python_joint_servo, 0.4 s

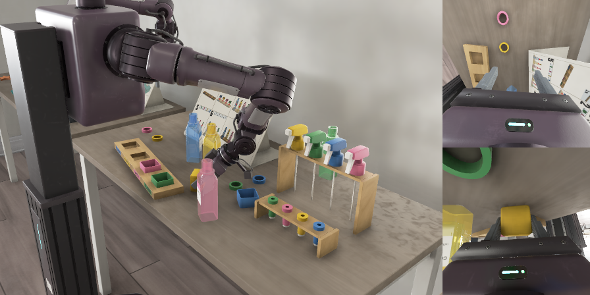R joints 74 44 -114 98 -46 28 13, 314 -79 32, -46 55 -70, -77 -64 0, 58. L joints 123 59 -126 100 -80 14 27, 477 346 236, 0 0 -100, 98 -17 0, 80. Torso joints 781. Base. Camera -390 -1094 679, 57 72 -40, 79 -62 0
right.servo_j([1.288, 0.763, -1.994, 1.714, -0.804, 0.486, 0.231])
right.gripper.move(0.058)
left.servo_j([2.140, 1.036, -2.194, 1.749, -1.397, 0.249, 0.473])
left.gripper.move(0.080)
torso.move(0.781)
base.move(0.000, 0.000, 0.000)

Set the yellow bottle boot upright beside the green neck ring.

right.servo_j([1.288, 0.762, -1.994, 1.713, -0.804, 0.487, 0.230])
right.gripper.move(0.084)
left.servo_j([2.139, 1.035, -2.194, 1.748, -1.396, 0.249, 0.473])
